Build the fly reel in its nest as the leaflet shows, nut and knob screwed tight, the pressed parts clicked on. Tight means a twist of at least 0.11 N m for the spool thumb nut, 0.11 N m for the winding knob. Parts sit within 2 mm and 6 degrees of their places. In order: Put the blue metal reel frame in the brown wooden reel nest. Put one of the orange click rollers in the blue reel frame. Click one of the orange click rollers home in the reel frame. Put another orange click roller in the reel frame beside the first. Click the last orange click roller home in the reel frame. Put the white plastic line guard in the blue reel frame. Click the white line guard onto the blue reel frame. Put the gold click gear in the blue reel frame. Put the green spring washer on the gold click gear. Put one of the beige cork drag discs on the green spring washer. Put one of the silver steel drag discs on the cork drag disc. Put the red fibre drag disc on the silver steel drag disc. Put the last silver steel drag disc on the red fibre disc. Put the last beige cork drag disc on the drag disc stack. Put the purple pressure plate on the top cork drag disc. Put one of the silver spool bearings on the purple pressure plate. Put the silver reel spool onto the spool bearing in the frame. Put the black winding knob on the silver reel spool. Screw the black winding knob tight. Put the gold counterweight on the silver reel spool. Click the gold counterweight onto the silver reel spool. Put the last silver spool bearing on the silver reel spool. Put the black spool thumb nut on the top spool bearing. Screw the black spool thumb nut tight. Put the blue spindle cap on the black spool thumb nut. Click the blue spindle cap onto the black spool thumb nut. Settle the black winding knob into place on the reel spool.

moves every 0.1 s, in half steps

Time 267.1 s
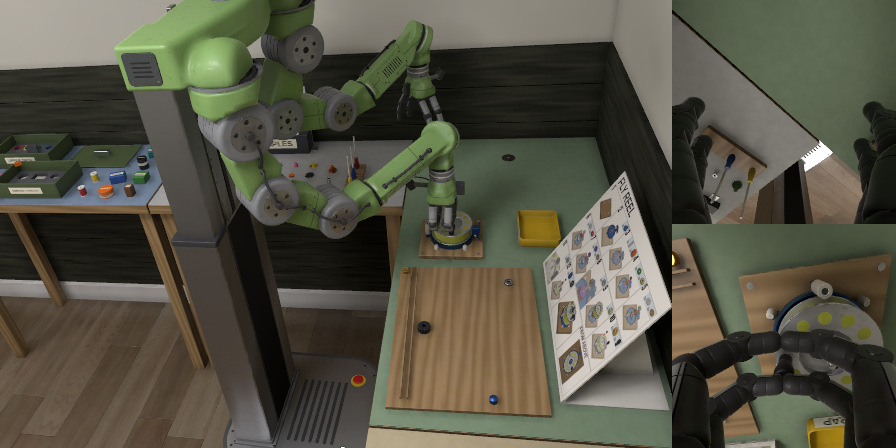C536 R536739575502600500529499596000t519492630i518505630m482505626r482493626e471693536 L532713668500600500554500416126t518574647i518426647m482426647r482574647e474674624

R496492499499502504500
R496480499
R496480499
Rr500501500
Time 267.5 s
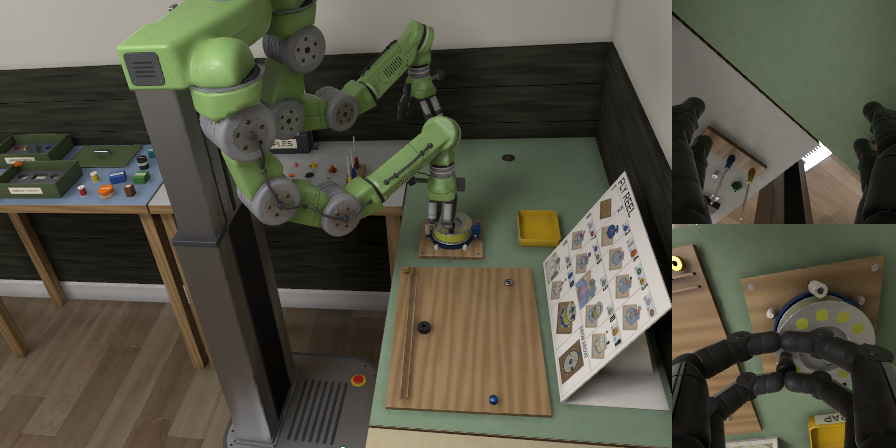C536 R536737575500600500530500595000t519492630i518505630m482507629r482492629e472691536 L533713668500600500554500416126t518574647i518426647m482426647r482574647e474674624

Rm500498500r500502500
hold
R499498498500496500500r500502500
R498500494500478500500
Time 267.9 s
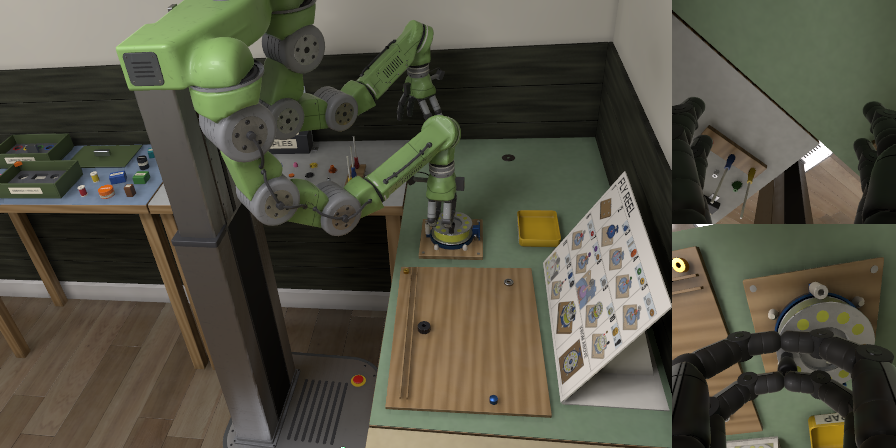C536 R536736575500600500529500596000t519492630i518505630m482507629r482493630e472691536 L532713668500600500554500416126t518574647i518426647m482426647r482574647e474674624

R497500491500452500500r500502499
R497500486502420499500m500498499
R501498483502396499500r500502499
R504500480500386500500t500502499
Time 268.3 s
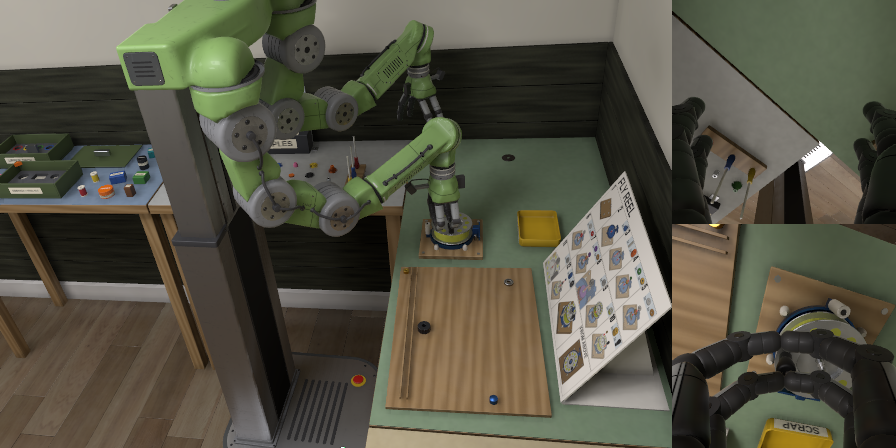C536 R536736573500600501477499597000t519492630i518505630m482507629r482493630e471690535 L532713668500600500554500416126t518574647i518426647m482426647r482574647e474674624

R506500481499384498500
R510500486499384498500r500503499
R513498487500384500500
R514498491500382500500
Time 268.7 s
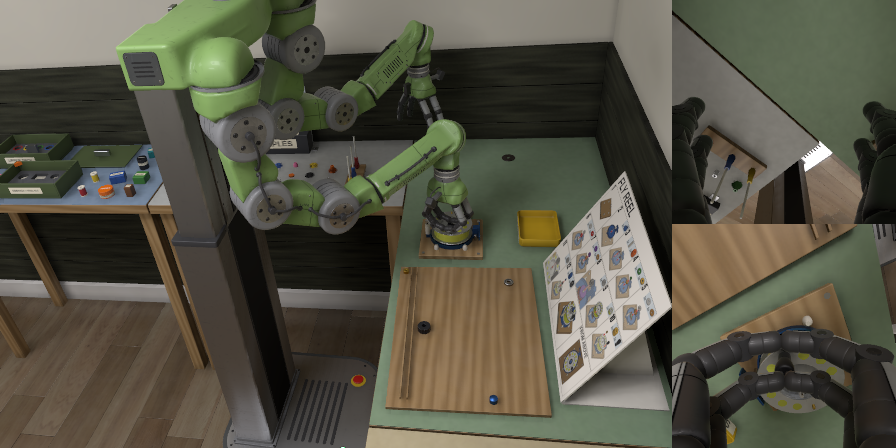C536 R538737570500600500417500557000t519492630i518505630m482507629r482493630e472688534 L532713668500600500554500416126t518574647i518426647m482426647r482574647e474674624

R515498495500382500500
R516500499499384498500
R515498501501384497500r500502499
R514498504502382499500
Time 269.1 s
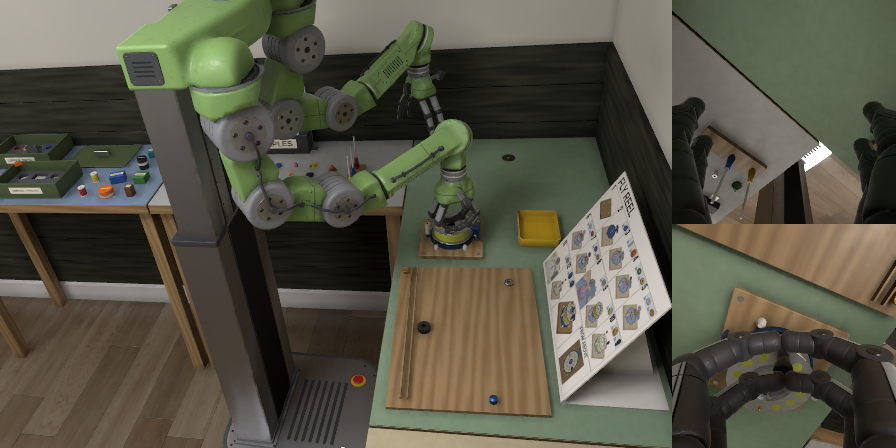C536 R542737570500600500406500465000t519492630i518505630m482507630r482494630e474684534 L533713668500600500554500416126t518574647i518426647m482426647r482574647e474674624

R513498508500382500500
R510498511501384497500
R506500513502388499500
R504498511502406499500
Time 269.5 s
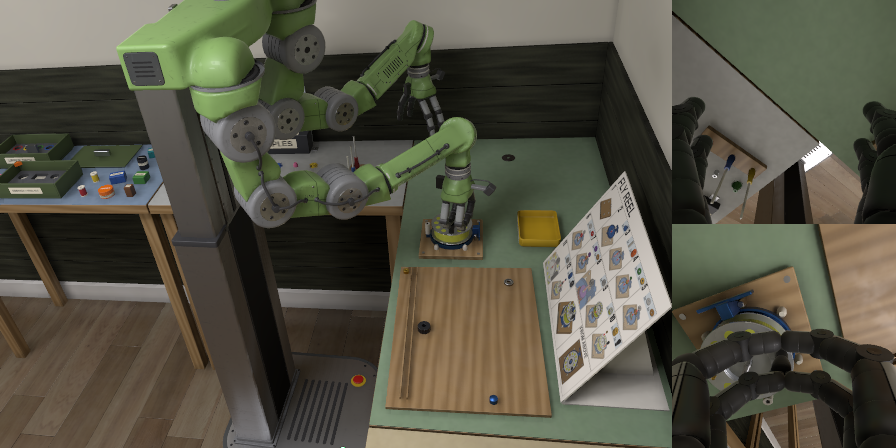C536 R545737572499600500463500407000t519492630i518505630m482507630r482494630e477680536 L533713668500600500554500416126t518574647i518426647m482426647r482574647e474674624

R501500508499432498500
R499510503499464498500
R497520499500488500500
R497524499
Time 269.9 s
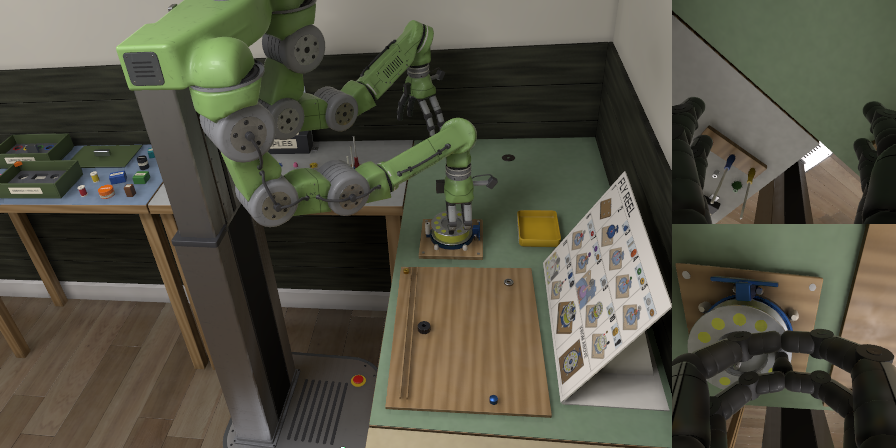C536 R545739573500600500495500400000t519492630i518505630m482507630r482494629e478679537 L532713668500600500554500416126t518574647i518426647m482426647r482574647e474674624

R497526499
R495534497m500497500
R495540497
R494540496
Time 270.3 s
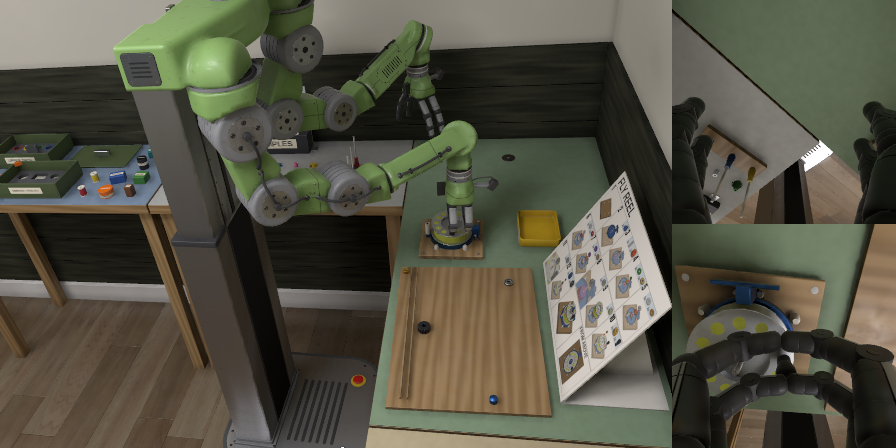C536 R546740573500600501495501400000t519492630i518505630m482509626r482496625e479679537 L532713668500600500554500416126t518574647i518426647m482426647r482574647e474674624

R492538496498502501500
R492538494498514501500
R491538492498530501500
R490536489498550501500r500500505
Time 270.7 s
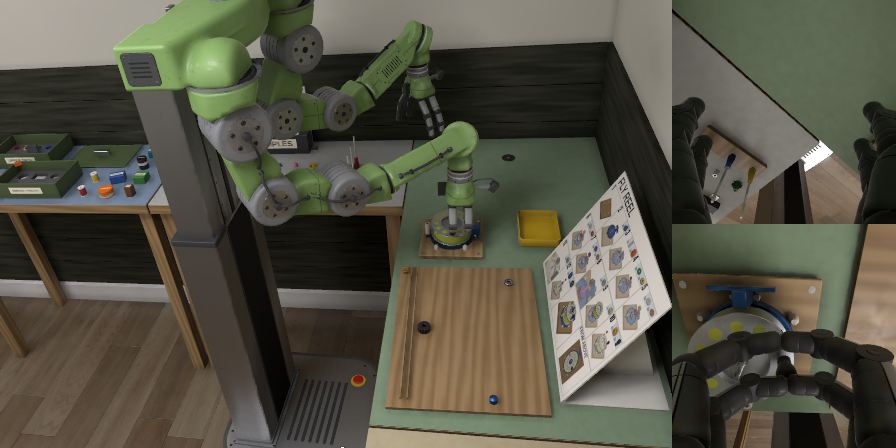C536 R546740573500600501485501401000t519492630i518505630m482509625r482496624e479679537 L532713668500600500554500416126t518574647i518426647m482426647r482574647e474674624

R487536487498564501500
R485536488497570499500
R485536488497570499500
R484536489498570501500
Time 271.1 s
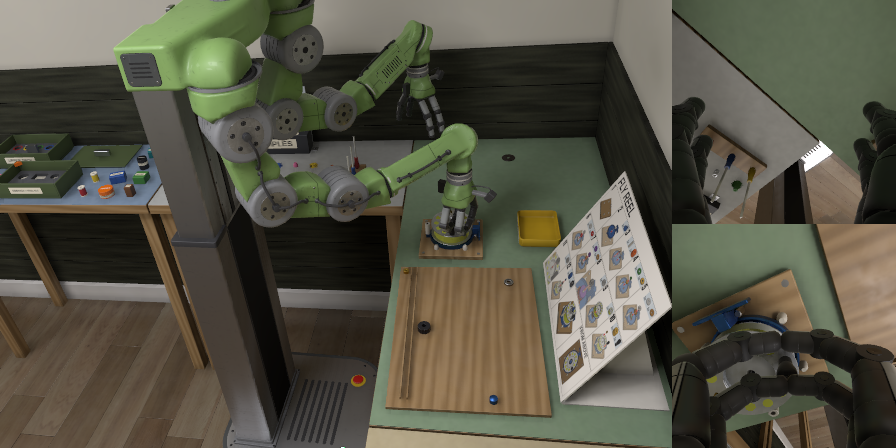C536 R545740571500600502443501418000t519492630i518505630m482509625r482496624e477682535 L532713668500600500554500416126t518574647i518426647m482426647r482574647e474674624

R482536489496572501500
R482536489496572501500
R482536491496572501500
R481536494494572502500
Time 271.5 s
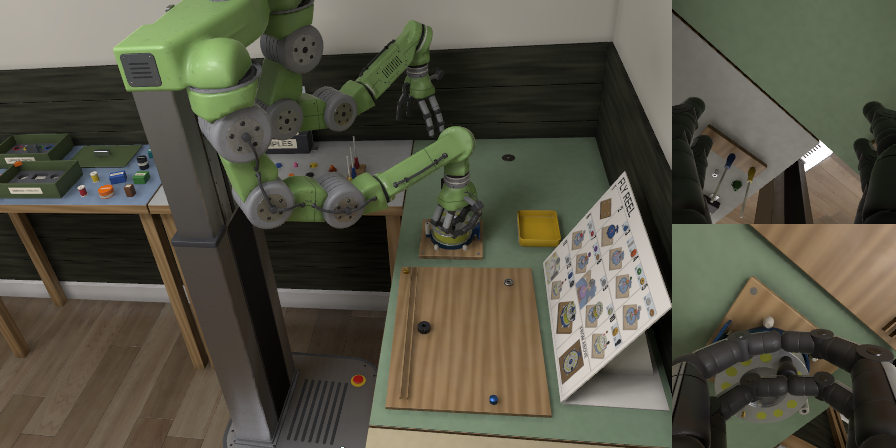C536 R544740570500600503410502455000t519492630i518505630m482509625r482496624e475685534 L532713668500600500554500416126t518574647i518426647m482426647r482574647e474674624

R482536496494572502500t500501499
R480536498494570502500
R480536498495570504500
R481536500493572504500
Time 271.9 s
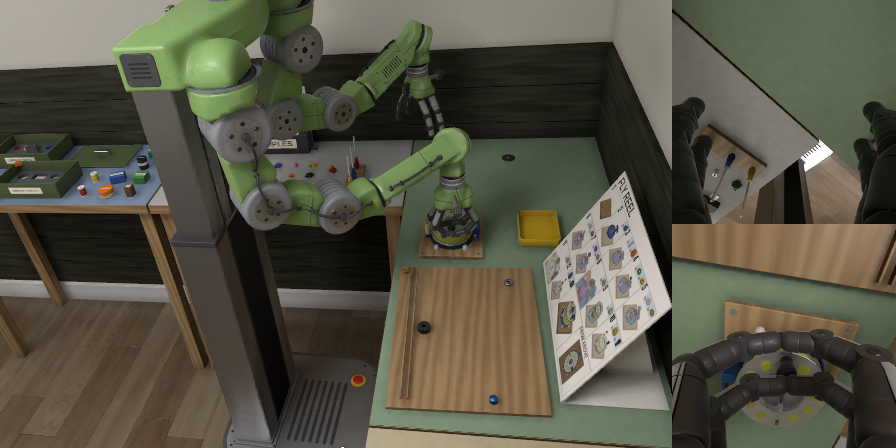C536 R542740569501600503400501497000t519492630i518505630m482508625r482495624e473688533 L532713668500600500554500416126t518574647i518426647m482426647r482574647e474674624

R482536502493572504500
R482536504493572504500
R483536506493570504500
R483536506493570504500r500500505
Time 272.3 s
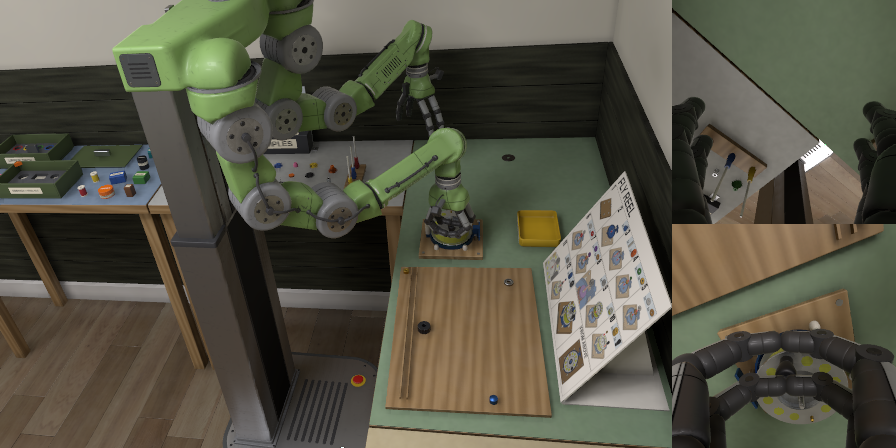C536 R539740570502600503414500551000t519492630i518505630m482507625r482495624e471690533 L532713668500600500554500416126t518574647i518426647m482426647r482574647e474674624

R485536507494572506500m500498505
R486536509494572506500
R488536508494570506500
R488536508494570508500
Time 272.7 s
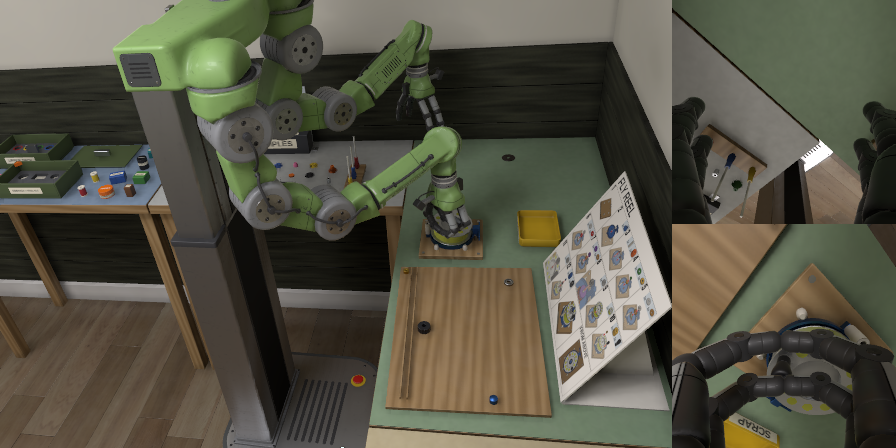C536 R538740572503600503449499586000t519492630i518505630m482506625r482493625e470692533 L532713668500600500554500416126t518574647i518426647m482426647r482574647e474674624

R488534508494572508500
R487534506496570508500m500500504
R489534506496568508500r500501504
R491534503499556509500
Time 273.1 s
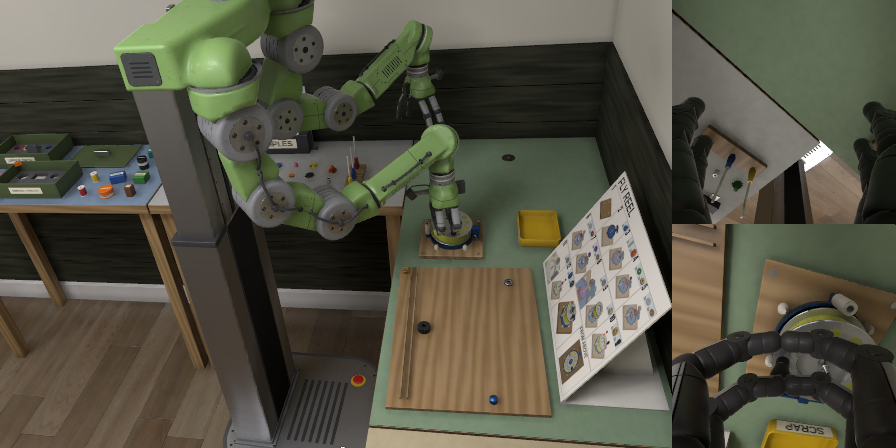C536 R537740574503600501496499600000t519492630i518505630m482506625r482494624e470692535 L532713668500600500554500416126t518574647i518426647m482426647r482574647e474674624

R492532501499542509500r500500505
R491524499499524509500
R492512496
R492492496
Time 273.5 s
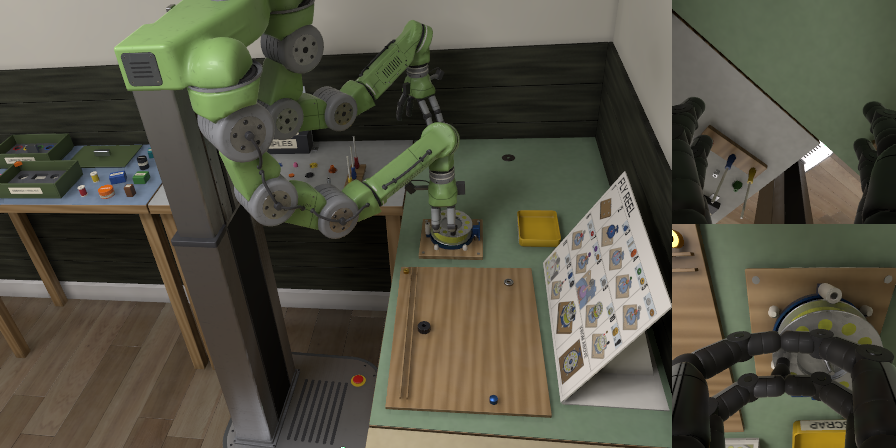C536 R537740575502600501515499599000t519492630i518505630m482506625r482494625e471692535 L532713668500600500554500416126t518574647i518426647m482426647r482574647e474674624

R494476496499502504500
R497478497
Rr500501500
R496496499t500502500
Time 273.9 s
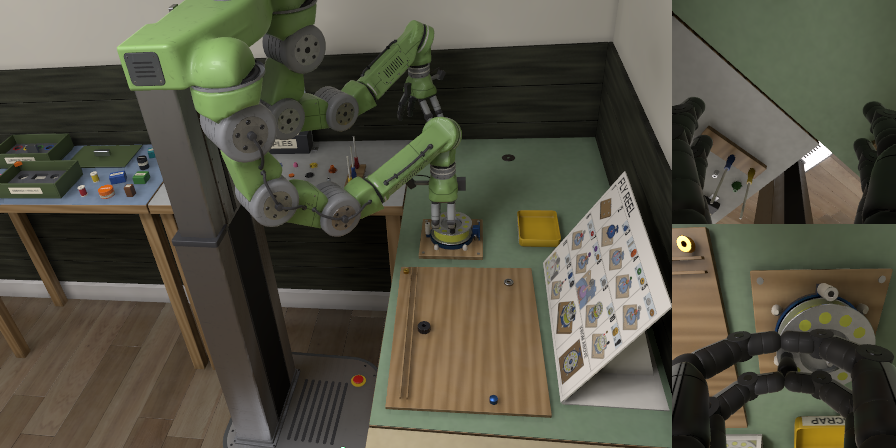C536 R537737574500600500516500599000t519492630i518505630m482507629r482493629e471691535 L533713668500600500554500416126t518574647i518426647m482426647r482574647e474674624

Rm500498500
R497496499r500502499
R494486496
R488476489499498498500
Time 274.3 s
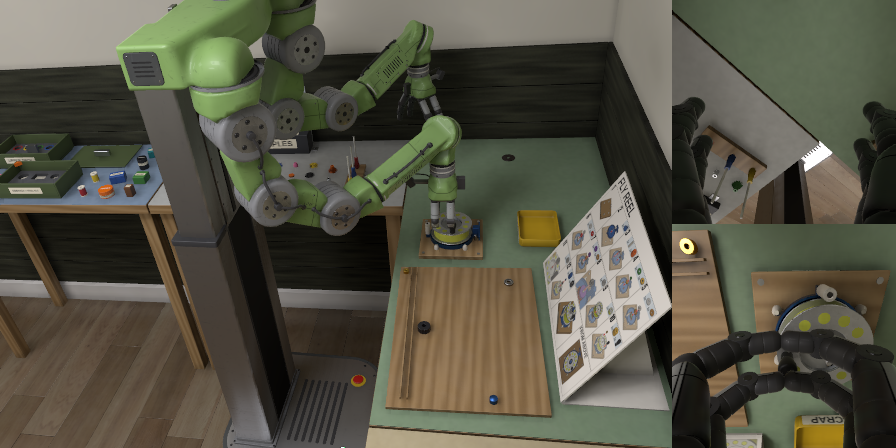C536 R536736574500600500516500599000t519492630i518505630m482507630r482493629e471690535 L532713668500600500554500416126t518574647i518426647m482426647r482574647e474674624

R470488472499494492500t500498499i500502499m500503500r500497500
R449508456498490488500t500491500i500511500m500511501r500489501
R437532445497488486500t500487502i500515501m500516501r500484502
R436544441497488484500t500490501i500513501r500487501
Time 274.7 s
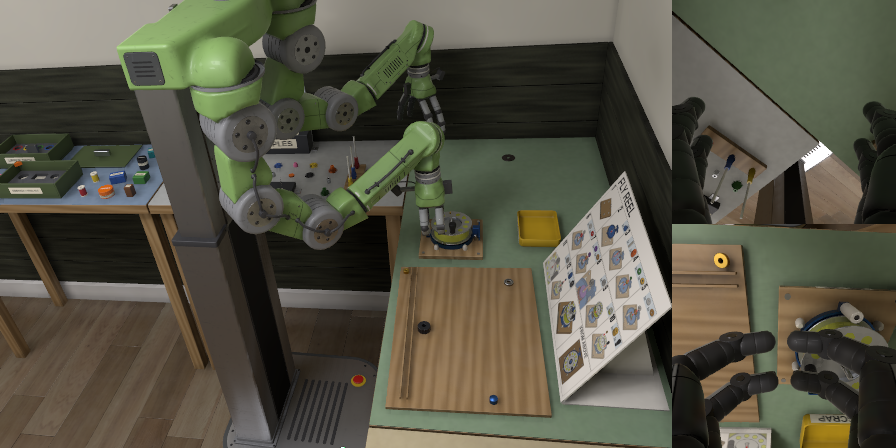C536 R528736567508600500510499600014t519484631i518513630m482516631r482484630e460696528 L532713668500600500554500416126t518574647i518426647m482426647r482574647e474674624

R439548444497488484500m500507500r500493500
R446544451499488485500t500499499m500502500r500498500
R458536461499492490500r500501500
R470526472499494492500m500499500
